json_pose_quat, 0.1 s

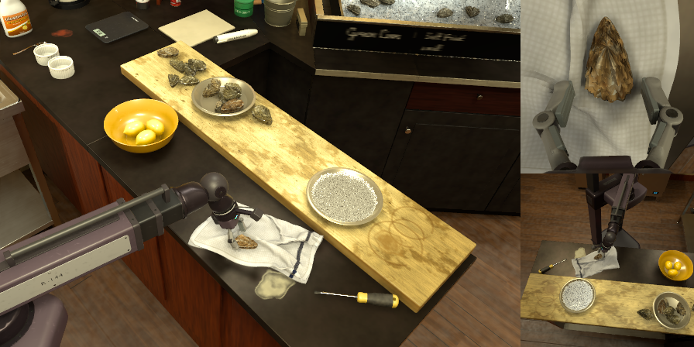R 356 -523 -11, -11 -37 -92, -96 27 0, 54. Camera -454 -525 1093, 69 -3 -72, 2 -100 6
{"arm": {"position": [0.356, -0.523, -0.011], "rotation": [0.158, 0.591, -0.782, 0.118], "gripper": 0.054}}

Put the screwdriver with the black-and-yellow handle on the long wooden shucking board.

{"arm": {"position": [0.356, -0.523, 0.016], "rotation": [0.157, 0.591, -0.783, 0.117]}}
